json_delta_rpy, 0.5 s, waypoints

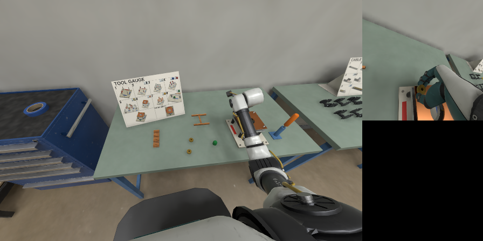R 530 -478 966, 1 2 -100, 79 -61 0, 19, tips 14 29 124, 24 62 126, 6 65 125, -10 43 56, -22 42 51. Base. Head -12 48. Camera 74 -21 1502, 65 -14 -75, -21 -98 0

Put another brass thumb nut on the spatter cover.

{"arm": {"position": {"x": -1.0, "y": -1.5, "z": -1.3}, "rotation": {"roll": -0.9, "pitch": 0.7, "yaw": -58.3}, "grip": 0.04, "thumb": {"thumb_x": 2.1, "thumb_y": 18.5, "thumb_z": -5.8}, "index": {"index_x": -1.7, "index_y": -10.1, "index_z": -3.3}, "middle": {"middle_x": -0.4, "middle_y": -10.4, "middle_z": -4.0}, "ring": {"ring_x": -0.2, "ring_y": 0.1, "ring_z": 0.0}, "little": {"little_x": 0.4, "little_y": 0.0, "little_z": -0.1}}, "base": {"forward": -0.1, "left": 0.0, "turn_left": 0.0}}
